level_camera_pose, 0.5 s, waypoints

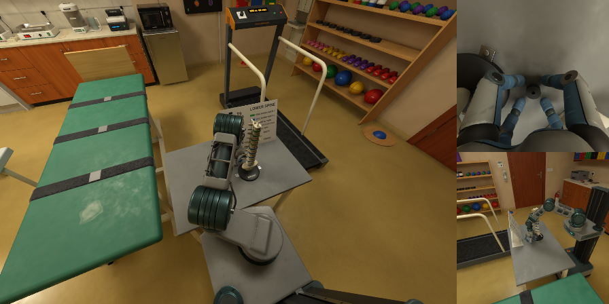R 41 836 592, 0 100 0, -11 0 99, 50, tips 0 -34 157, 35 0 157, 0 35 158, -35 0 158. Base. Head -22 52. Camera 855, 0 78 62, 100 0 0
R510709398500600500489500599050t500500500i500500500m500500500r500500500 B500500500 E500500

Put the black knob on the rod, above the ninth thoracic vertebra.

R510709398500600500489500599040t500504501i495500500m500495500r506500500
